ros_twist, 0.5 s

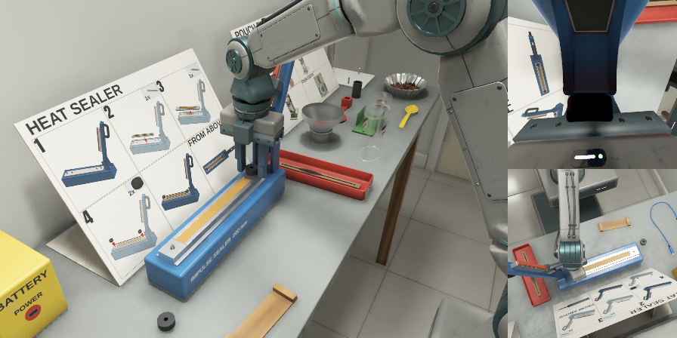R 560 -135 95, 0 0 -100, -100 -9 0, 34. Camera 204 443 544, 43 -71 -55, -85 -52 0

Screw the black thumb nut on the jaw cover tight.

twist: {linear: {x: 0.000, y: 0.000, z: -0.002}, angular: {x: 0.00, y: 0.00, z: 1.22}}
gripper: {position: 0.016}
